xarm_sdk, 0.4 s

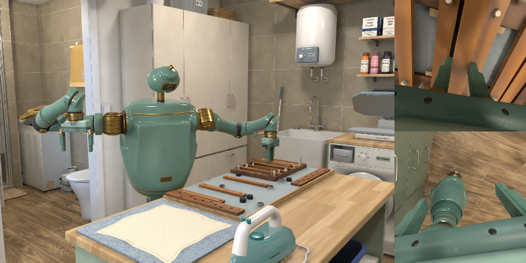R 267 -420 212, 0 0 -100, -50 -87 0, 110. L 226 560 72, 0 -1 -100, -47 88 -1, 27. Base. Camera 1829 -498 497, -92 37 -14, 37 93 0
right.set_servo_cartesian([267.3, -420.1, 212.2, 180.0, 0.0, -30.0])
right.set_gripper_position(850)
left.set_servo_cartesian([226.3, 560.5, 71.8, -179.4, -0.1, -152.0])
left.set_gripper_position(207)
base.move(0.0, 0.0, 0.0)

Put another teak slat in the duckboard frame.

right.set_servo_cartesian([267.3, -420.2, 212.1, 179.9, 0.0, -30.0])
left.set_servo_cartesian([226.5, 560.9, 60.1, -179.4, -0.1, -152.0])
left.set_gripper_position(0)
